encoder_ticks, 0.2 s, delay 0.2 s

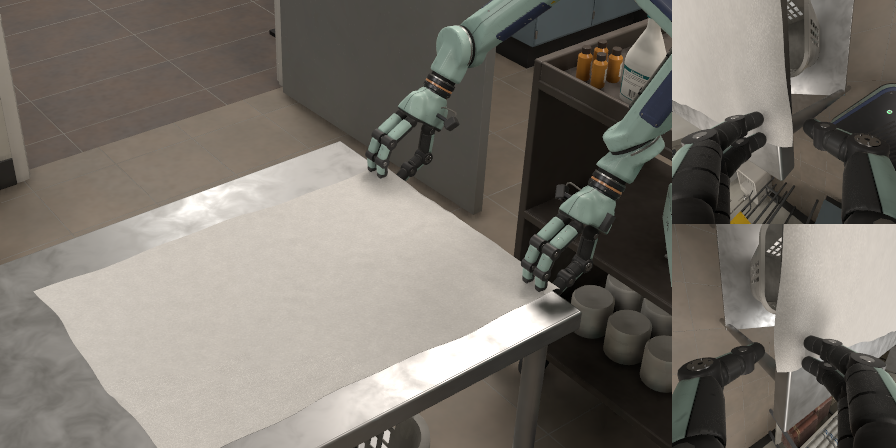R joints 48 51 25 84 -7 35 -95, 693 -428 1, 42 42 -80, 57 57 60, 50, tips 0 -37 177, 15 35 178, -15 36 178. L joints -82 72 -21 109 -44 47 127, 377 -111 1, 43 43 -79, -56 -56 -61, 50, tips 0 37 177, 15 -36 178, -15 -35 178. Torso joints 584. Camera 483 1478 1191, 14 -81 -57, -99 -17 0
2595,2627,2330,3006,1966,2449,970,50,0,-37,177,15,35,178,-15,36,178,1115,2865,1803,3285,1547,2587,3498,50,0,37,177,15,-36,178,-15,-35,178,584

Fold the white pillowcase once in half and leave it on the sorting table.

2672,2674,2423,3003,2006,2431,895,50,0,-36,176,15,36,178,-15,36,178,1070,2915,1775,3267,1528,2630,3514,49,0,37,177,15,-36,178,-15,-35,178,584
